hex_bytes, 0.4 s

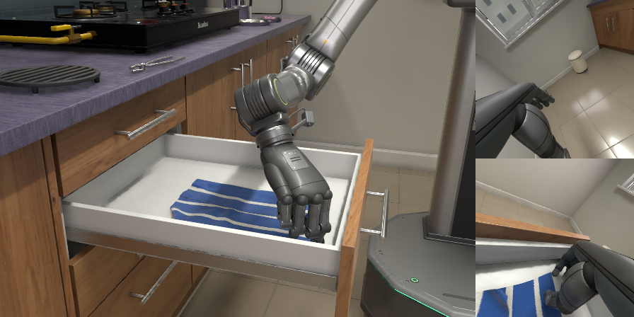R 115 413 711, 0 100 0, 51 0 -86, 18, tips 18 30 148, 18 80 149, 8 52 88, -11 48 78, -26 46 71. L 705 85 402, 0 100 0, 31 0 95, 114, tips 18 13 147, 25 -124 148, 5 -125 149, -15 -125 145, -33 -123 122. Camera 998, 0 35 94, 100 -1 0

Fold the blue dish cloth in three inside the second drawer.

8007EE8078008007FFFFF81C9367A982D6DF7A38018017C68007FE7CE80E8137CF7FA8028008008007FF000800800800800800800800800800800800800800800800
